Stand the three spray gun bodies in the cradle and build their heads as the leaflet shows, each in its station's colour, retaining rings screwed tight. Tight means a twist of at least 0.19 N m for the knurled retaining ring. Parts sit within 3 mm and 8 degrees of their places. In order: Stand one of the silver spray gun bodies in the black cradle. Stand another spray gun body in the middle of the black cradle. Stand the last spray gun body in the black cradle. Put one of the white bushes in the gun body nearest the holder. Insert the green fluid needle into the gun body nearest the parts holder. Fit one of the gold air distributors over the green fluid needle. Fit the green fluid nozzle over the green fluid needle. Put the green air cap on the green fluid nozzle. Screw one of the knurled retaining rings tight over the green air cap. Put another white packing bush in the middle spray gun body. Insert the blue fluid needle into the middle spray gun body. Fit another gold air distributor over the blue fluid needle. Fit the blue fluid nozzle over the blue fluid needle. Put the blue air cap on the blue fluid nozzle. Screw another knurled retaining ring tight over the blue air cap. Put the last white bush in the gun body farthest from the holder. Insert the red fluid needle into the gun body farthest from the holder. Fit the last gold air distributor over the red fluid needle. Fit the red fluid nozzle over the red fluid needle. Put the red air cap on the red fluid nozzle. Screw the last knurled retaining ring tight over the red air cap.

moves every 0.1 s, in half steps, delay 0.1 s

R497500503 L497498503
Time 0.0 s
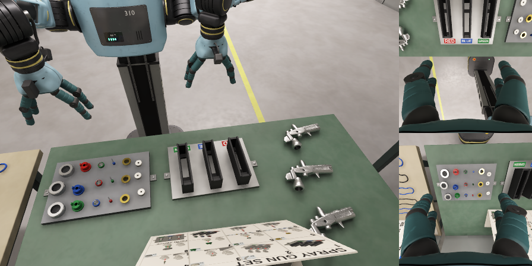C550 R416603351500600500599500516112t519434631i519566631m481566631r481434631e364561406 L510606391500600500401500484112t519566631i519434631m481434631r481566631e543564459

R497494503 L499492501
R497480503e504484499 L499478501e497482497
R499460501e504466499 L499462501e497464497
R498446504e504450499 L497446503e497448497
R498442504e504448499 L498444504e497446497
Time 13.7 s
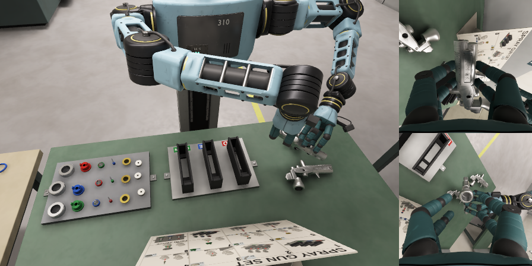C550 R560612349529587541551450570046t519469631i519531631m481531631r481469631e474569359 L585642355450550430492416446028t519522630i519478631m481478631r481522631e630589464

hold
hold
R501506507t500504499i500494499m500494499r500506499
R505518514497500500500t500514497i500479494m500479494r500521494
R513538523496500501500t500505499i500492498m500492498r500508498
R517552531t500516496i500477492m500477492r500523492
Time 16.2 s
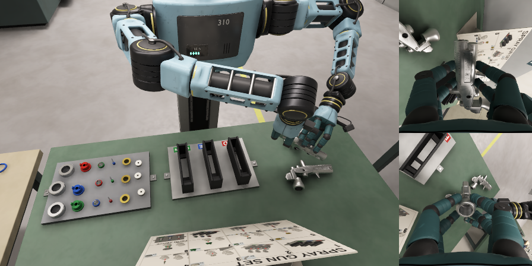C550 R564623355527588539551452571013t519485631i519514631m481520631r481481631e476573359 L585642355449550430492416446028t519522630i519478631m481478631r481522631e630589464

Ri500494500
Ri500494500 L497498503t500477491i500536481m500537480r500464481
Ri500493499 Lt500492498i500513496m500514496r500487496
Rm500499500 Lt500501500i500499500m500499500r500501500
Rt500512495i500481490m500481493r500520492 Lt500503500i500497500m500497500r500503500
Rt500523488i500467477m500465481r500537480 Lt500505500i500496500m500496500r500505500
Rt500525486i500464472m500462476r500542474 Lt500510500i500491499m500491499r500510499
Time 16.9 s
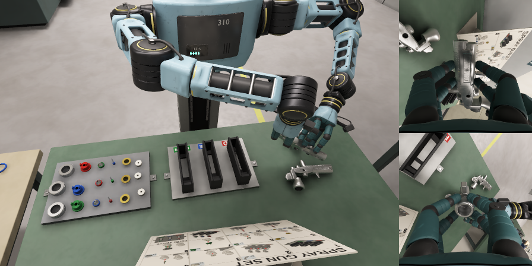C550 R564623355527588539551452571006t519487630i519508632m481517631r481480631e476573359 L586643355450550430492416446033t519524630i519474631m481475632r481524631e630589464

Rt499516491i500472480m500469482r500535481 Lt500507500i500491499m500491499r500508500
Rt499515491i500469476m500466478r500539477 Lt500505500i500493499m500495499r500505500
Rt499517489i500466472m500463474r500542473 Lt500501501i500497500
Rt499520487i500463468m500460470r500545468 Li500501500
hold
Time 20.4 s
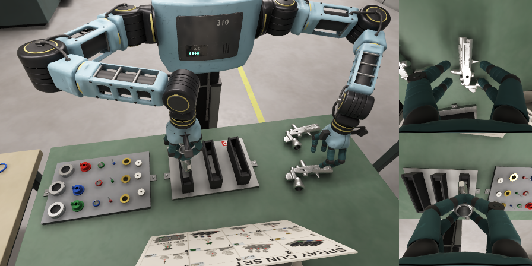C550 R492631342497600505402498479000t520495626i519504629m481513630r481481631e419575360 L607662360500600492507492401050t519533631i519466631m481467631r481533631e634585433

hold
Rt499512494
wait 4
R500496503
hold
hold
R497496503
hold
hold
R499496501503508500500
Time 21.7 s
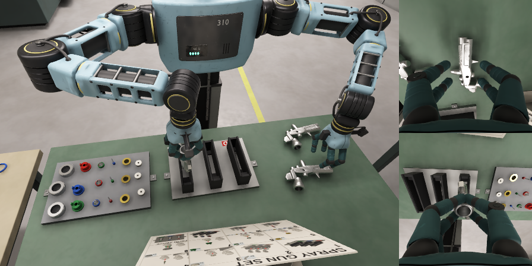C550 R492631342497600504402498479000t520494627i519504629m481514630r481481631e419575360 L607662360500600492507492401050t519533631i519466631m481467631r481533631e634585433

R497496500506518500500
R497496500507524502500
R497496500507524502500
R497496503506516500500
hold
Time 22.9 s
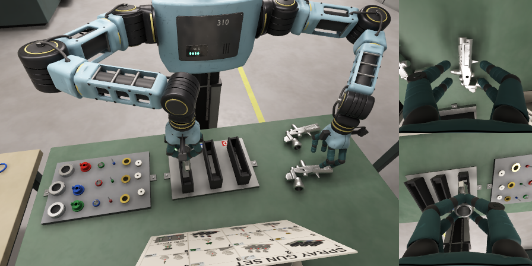C550 R492631342498600509400498494000t520494627i519504629m481514630r481481631e420575360 L607662360500600492507492401050t519533631i519466631m481467631r481533631e634585433

R497530500 L499540499
R497544500501500499500 L497558497
R497552503 L497568497
R497556503 L499566499
R497550503 L497552500
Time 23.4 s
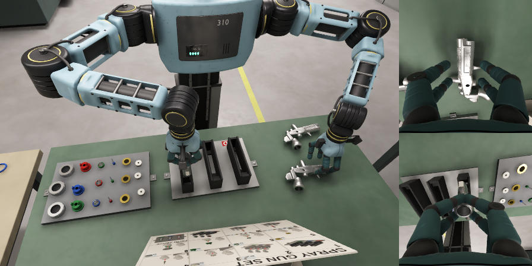C550 R492639342499599510400499494000t520494627i519504629m481514630r481481631e419578360 L607673359500600492507492401050t519533631i519466631m481467631r481533631e633587429

R500544503t499515491i500470477m500468479r500538477 L499536501
R498534504t499518490i500467473m500464475r500542473 L499518501
R498526504t499517490i500468474m500465476r500541474
R498514504i500467473m500464475r500542473
R498506504i500468474m500465476r500541474
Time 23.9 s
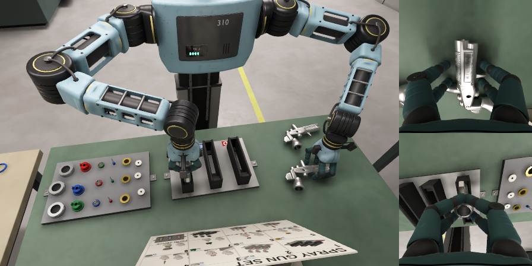C550 R491648342499599510400499494000t520494627i519504629m481513630r481481631e420582359 L607679359500600492507492401050t519533631i519466631m481467631r481533631e633590427

Ri500467473m500465475r500542473e501496499
Rt498519488i500464469m500462471r500545469 Le499496493
hold
Li500501500
hold
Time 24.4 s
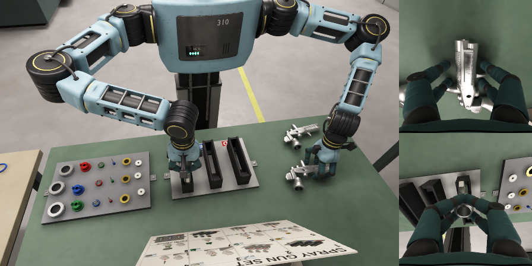C550 R492648342499600510400499494000t520495626i519504629m481513630r481481631e420582359 L607679359500600492507492401050t519533631i519466631m481467631r481533631e633589426

hold
Rt499516491i500468474m500465476r500541474 Lt500495500i500505500m500505500r500495500
Rt499501499i500488491m500483491r500523489
Rt499482504i500516501m500508500r500498499 Lt500495500r500495500
Rt499475504i500527502m500517501r500488500 Lt500495500i500504500m500504500r500495500
Rt499473504i500531503m500519501r500487500 Lt500495500i500504500m500504500r500495500
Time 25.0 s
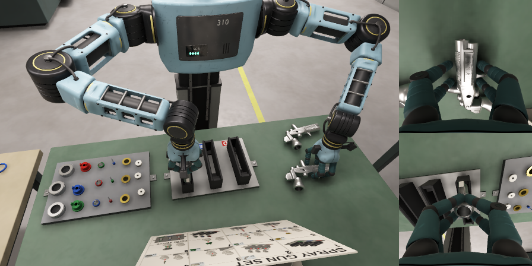C550 R492649342499600510400499494006t520487628i519509628m481517630r481479631e420582359 L607679359500600492507492401041t519528631i519471631m481471631r481528631e633589426

Ri500524501m500515501r500488500 Lt500495500i500504500m500504500r500495500
Rt499496500i500508500m500506500r500495500 Lt500500499i500504500m500504500r500495500
Ri500500501m500501500r500499500 Li500504500m500504500r500495500
Rt500503500i500497500m500499500r500501500 Lt500493498i500508498m500508498r500492498
Lt500480493i500526490m500526490r500473489
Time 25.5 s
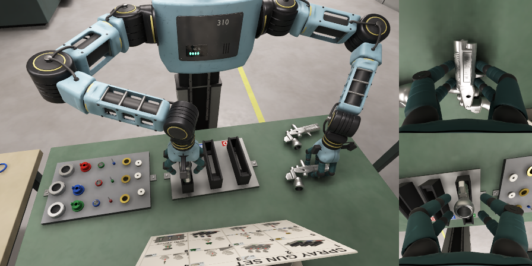C550 R492649342499599510400499494049t518468631i519533631m481532631r481468631e420582359 L607679359500600492507492401034t519525631i519475631m481475631r481524631e633589426

Lt500470487i500540478m500540478r500459476
Ri500499500 Lt500469485i500545473m500544473r500456472
R499492501 L499492501m500544473
R499480501 L499478501
R499456501 L497452503496500501500
R500430503500502500500 L493420501493502504500
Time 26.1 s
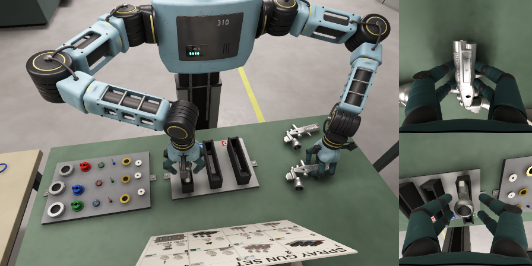C550 R492648342499599510400499494046t519469631i519531631m481532631r481468631e420581359 L607679359500600492507492401028t519521630i519476630m481477630r481521630e633589427

R515414505503518503500 L486398502483508508500
R545414508509542508500 L473396500469516514500
R573428510516566512500 L463410501458520519500
R590446511519580515500 L459428499451524523500
R596460511520586517500 L458444498448524525500
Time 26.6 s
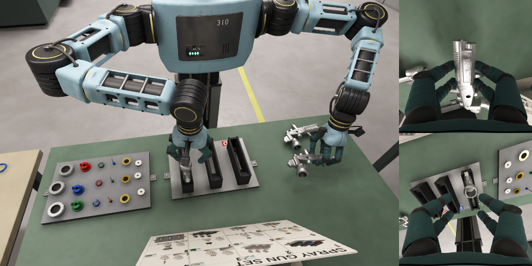C550 R498632342498599515401496515046t519469631i519531631m481532631r481468631e426575357 L603660358493597477501477403028t519521630i519476630m481477630r481521630e634584439

R596468511520588517500e596480484 L456452499448526525500
R594470512520590517500e593484490 L455456500446526524500
R594470512520590517500 L455458500446526524500
R594470512520590517500 L455458500445526525500e487500549
R594470512519590515500 L456458496445524525500e486508542
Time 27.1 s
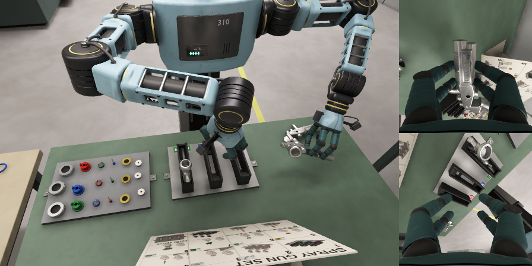C550 R519624345500595532433477570046t519469631i519531631m481532631r481468631e447572353 L594649357469578446491441420028t519521630i519476630m481477630r481521630e633582456

R593470511519590515500 L463464495452520521500
R593468511519590515500 L472470496461514516500
R593470511519590515500 L482480498475510511500
R593470514519590515500 L489488499
R589470512519586515500 L493494501494502503500
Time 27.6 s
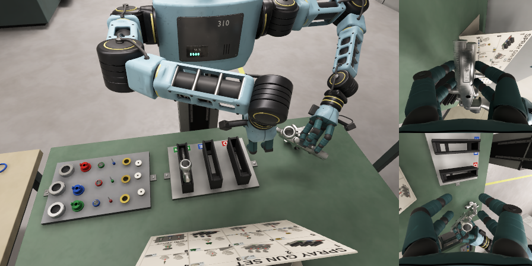C550 R541617347513590541494459591046t519469631i519531631m481532631r481468631e463570355 L586642355451552430491418444028t519521630i519476630m481476630r481521630e631584463

R581472513518580514500
R566478511514566509500 L497496503
R548484508511550506500
R527490503505530503500
R510494502503516500500
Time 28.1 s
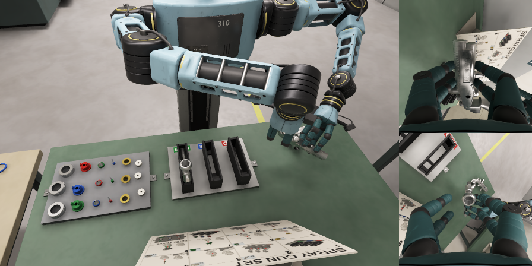C550 R559612349527587541546451574046t519469631i519531631m481532631r481468631e474568359 L586642355450550430492416446028t519521630i519476630m481476630r481521630e631585463

R501498501
hold
hold
hold
hold
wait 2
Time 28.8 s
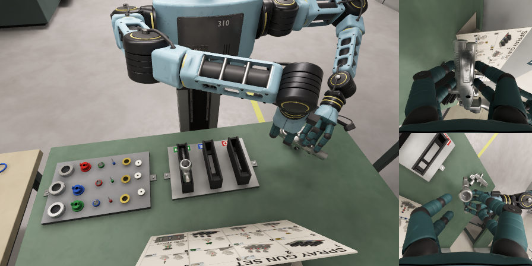C550 R560611349530586541551450570046t519469631i519531631m481532631r481468631e474568359 L586642355450550430492416446028t519521630i519476630m481476630r481521630e631585463

hold
R494500503 L494498503
hold
hold
L497496503
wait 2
R500508508499498501500t500503500i500495500m500495500r500505500
R505522514t500513497i500479495m500479495r500521495
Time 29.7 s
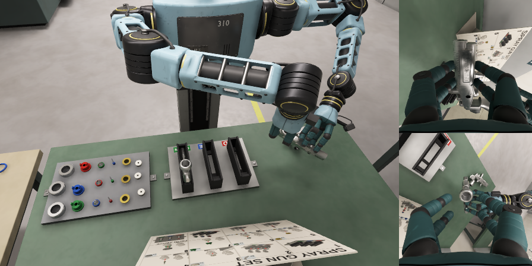C550 R560611349529586541551450570046t519469631i519531631m481531631r481469631e474568359 L586642355450550430492416446028t519521630i519476630m481476630r481521630e631585463

R514542525499498501500t500505500i500492499m500492499r500508499
R519556531499498501500t500517496i500476492m500476492r500524492
R518552529t500495502i500508502m500508502r500492502
R511542525
R505522514i500515504
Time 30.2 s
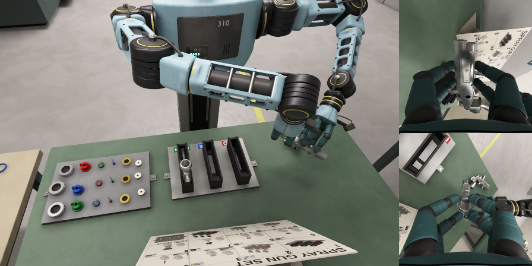C550 R564621354528587540551451571020t519480630i519516628m481516628r481484628e476572359 L586642355450550430492416446028t519521630i519476630m481476630r481521630e631585463

hold
Rt500499500
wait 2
R497500503t500505500i500495500m500496500r500505500
hold
Rt500505500i500495500m500496500
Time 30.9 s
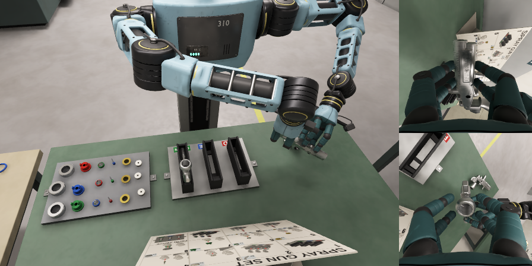C550 R565623355528587540551451571036t519474631i519526631m481526631r481474631e477573359 L586642355450550430492416446028t519521630i519476630m481476630r481521630e631585463

R497500503t500505500i500495500m500496500r500505500
Rt500505500i500495500m500496500r500504500
Rt500505500i500495500m500496500r500504500 Li500544472m500544472r500458474
Rt500505500i500495500m500496500r500504500
Rt500505500i500495500m500496500r500504500
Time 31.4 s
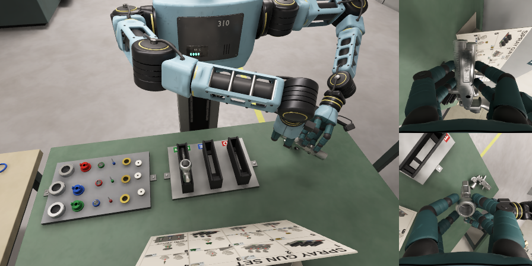C550 R565623355528587540551451571020t519482631i519518631m481520631r481481631e477573359 L586642355450550430492416446028t519521630i519476630m481476630r481521630e631585463

Rt500503500i500499500m500496500r500504500
Rt500506498i500491497m500492498r500508498
Rt500517491i500473486m500474487r500526487
Rt500526485i500461474m500462476r500538475
Rt499519490i500470482m500469482r500532481
R497498503499500501500 L497500503t500477491i500536482m500536482r500466483
Rt498519490i500467479m500467480r500535478 Lt500492498i500513496m500513496r500487496
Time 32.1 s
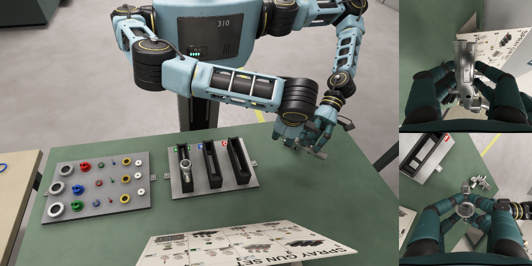C550 R565624355528587540551451571005t520491629i519512629m481514629r481486630e477573359 L585642355450550430492416446028t519521630i519476630m481477630r481521631e631585463

Rt498522488i500464475m500464476r500538474 L497498503t500501500i500499500m500499500r500501500
Rt498521488i500465476m500465477r500537475 Lt500503500i500497500m500497500r500503500
Rt498518491i500470481m500470482r500533480 Lt500505500i500496500m500495500r500505500
Rt498520489i500466477m500467478r500536476 Lt500510500i500492500m500492500r500510500
Rt498519490i500469481m500470482r500532481 Lt500508501i500494500
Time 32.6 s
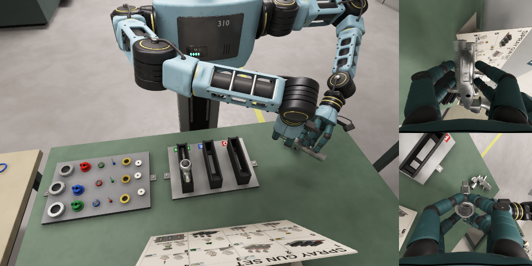C550 R565624355527588540551452571005t520491629i519511629m481513629r481486630e477573359 L586642355450550430492416446036t519524630i519473631m481473631r481525631e631585463

Rt498521488i500466477m500467478r500535477 Lm500496500r500506500
Rt498524486i500463473m500464474r500539473
Rt498525484i500461470m500462471r500540470 Lt500501500
Rm500462472
hold
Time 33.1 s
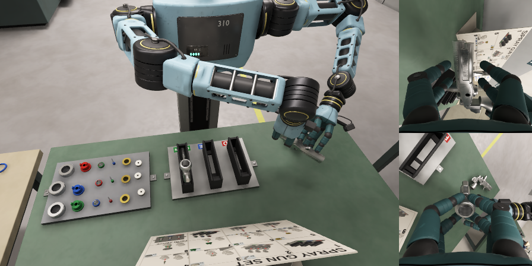C550 R565624355527588540551452571004t521492628i519511630m481512629r481487630e477573359 L586642355450550430492416446049t519533631i519467631m481467631r481533631e631585463

Rt497523485 L498498504
L504492510
L514484522503500500500
L535474536510496496500
R494496503500498497500 L557472546522490491500
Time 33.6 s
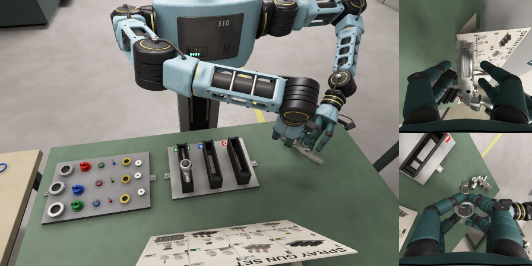C550 R565624355527588540551452571003t521492628i519511629m481511629r481487630e477573359 L587641357450550430492416446050t519533631i519467631m481467631r481533631e630585465

R489496502497490497500 L576484534539484481500e490468519
R480498499495480494500 L584502513555476475500e510470481
R469500495492462491500t497521488i500464474m500466476r500537474 L588516494565472471500
R458504489488446489500t497516492i500470482m500473483r500530482 L591522485568468468500
R448504490487430488500t497515492i500472483m500474484r500529483 L593524484570466467500
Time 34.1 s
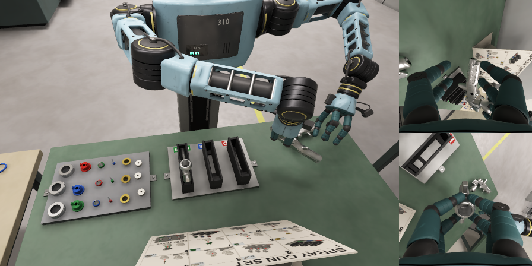C550 R562624355525588540542453578003t521492628i519511629m481511629r481487630e476573359 L602640362465575443490437423050t519533631i519467631m481467631r481533631e629580467

R442504492484422488500t497518490i500468479m500470481r500533479 L590528484569466466500
R438504494482418486500t497521488i500464475m500467477r500537475 L583542488563468468500
R438504494484418485500t497523485i500461470m500463472r500540470 L570554488555474472500
R437506492484418485500 L547556493541482480500
R437506492484418485500 L526546496523490487500
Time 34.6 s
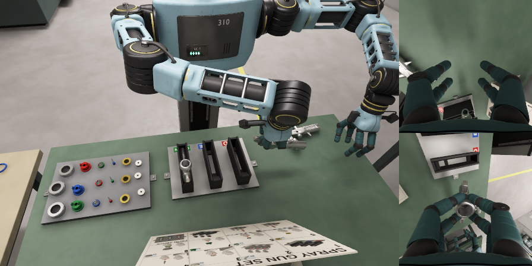C550 R550626353510591540489462592003t522492628i519511630m481511629r481487630e472573357 L623649360493598482502482402050t519533631i519467631m481467631r481533631e634582446

R437504492482416486500 L508530500
R438504494482416486500
R438504494482418486500
R438504494484418485500
R437504492484418485500
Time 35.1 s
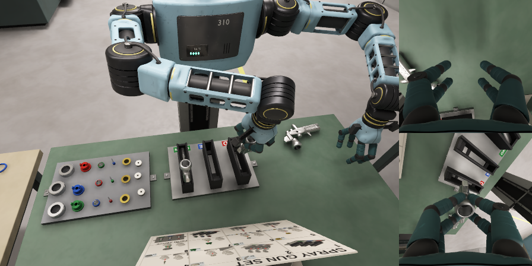C550 R537628350498596530433477570002t522493628i519511630m481511629r481487630e464573355 L626655360499600492505492400050t519533631i519467631m481467631r481533631e635584439

R437504492485418486500
R437504492484418488500e444488497
R438504494484420488500
R441504494484424488500
R447504494487430488500
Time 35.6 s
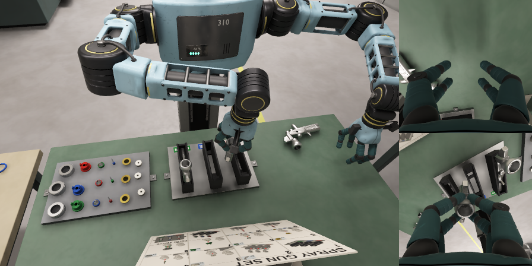C550 R524629348495599514402492519002t522493628i519511629m481511629r481487630e451571353 L626655359499600492505492400050t519533631i519467631m481467631r481533631e634584439

R455502495489444491500
R468500497493460493500
R482500500497478497500
hold
Rt497518490i500467478m500469480r500534478
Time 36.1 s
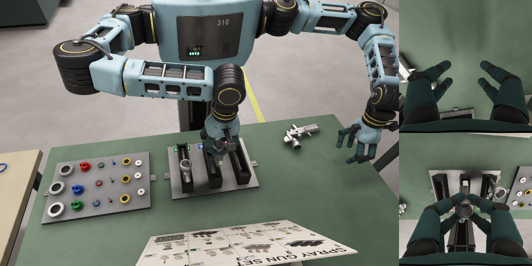C550 R515631346498600504402499480002t522493628i519511629m481511629r481487630e441571354 L626655359499600492505492400050t519533631i519467631m481467631r481533631e634584439

Rt497515493i500472483m500474484r500529483
R496496501500500500500
R496496501
hold
hold
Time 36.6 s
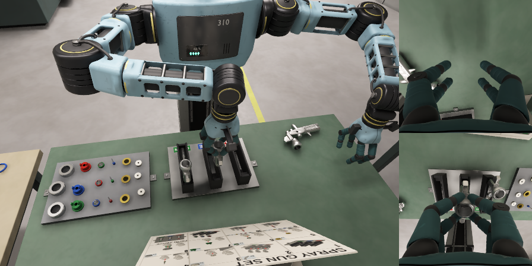C550 R515631346498600504402498479003t522492628i519511630m481511629r481487630e441571354 L626655359499600492505492400050t519533631i519467631m481467631r481533631e634584439

hold
hold
hold
R499496501 L499496501
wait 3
R498502504499498501500
R498510504496496501500
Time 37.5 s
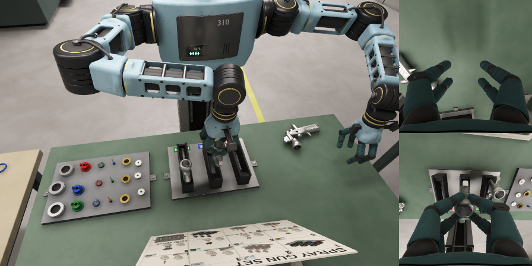C550 R516630346498600504402498479003t522492628i519511630m481511629r481487630e441571354 L626655359499600492505492400050t519533631i519467631m481467631r481533631e634584439

R498520504494496503500
R497530503494496503500
R497538503
R497544503
R497548503
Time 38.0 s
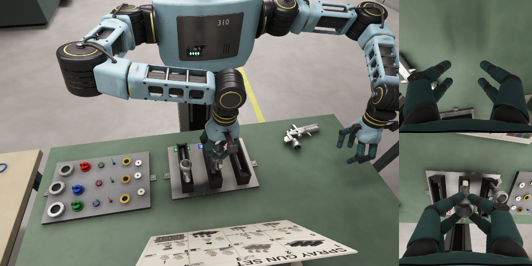C550 R516636346496600500403496477003t522492628i519511630m481511629r481487630e442573354 L626655359499600492505492400050t519533631i519467631m481467631r481533631e634584439

R497548503
R497542503t497517490i500469480m500472482r500532480
R497532503t497516491i500471482m500474484r500530482
R497524503
R497520503
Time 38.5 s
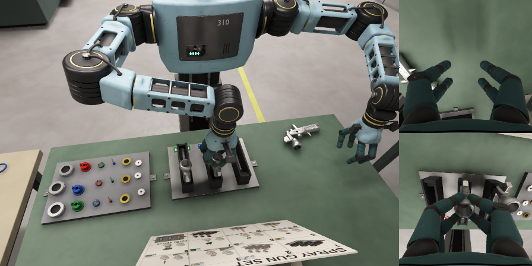C550 R516646346495600500403496477003t522492628i519511630m481511629r481487630e443577353 L626655359499600492505492400050t519533631i519467631m481467631r481533631e634584439

hold
R499504501
hold
hold
hold
hold
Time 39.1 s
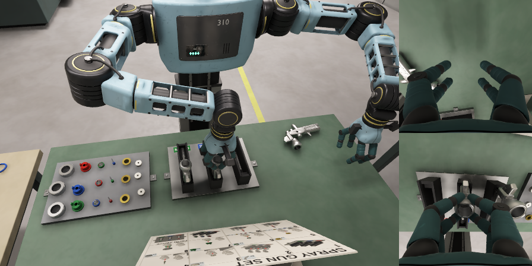C550 R515649346496600500403496477003t522492628i519511630m481511629r481487630e443579353 L626655359499600492505492400050t519533631i519467631m481467631r481533631e634584439

hold
R499500501
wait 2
Rt498513493i500475485m500477486r500526485
Rt498500499i500492495m500493496r500510495
Rt497483502i500512501m500512501r500490500
Rt497478503i500520502m500519502r500483501
Rt497477502i500522502m500522502r500481501
Rt499487501i500515501m500515501
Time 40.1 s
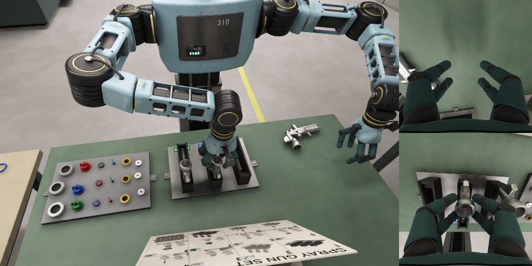C550 R516649346496600500403496477033t519475631i519523631m481523631r481476631e443579353 L626655359499600492505492400050t519533631i519467631m481467631r481533631e634584439

Rt500497500i500505500m500506500r500495500
Rm500501500
R499492501m500499500r500501500
R499482501i500499500
R499460501t500501500m500499500
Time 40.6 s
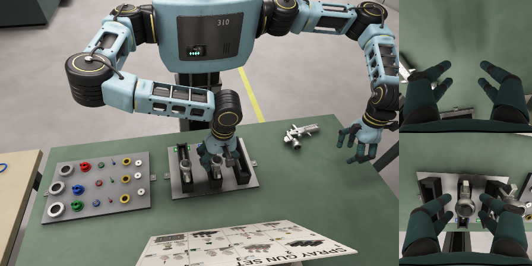C550 R516648346496600500403496477048t519468631i519532631m481532631r481468631e443579353 L626655359499600492505492400050t519533631i519467631m481467631r481533631e635584439

R499434501500502500500
R508418503503518503500
R525414504508542506500
R542426505514566509500
R552444504518580511500
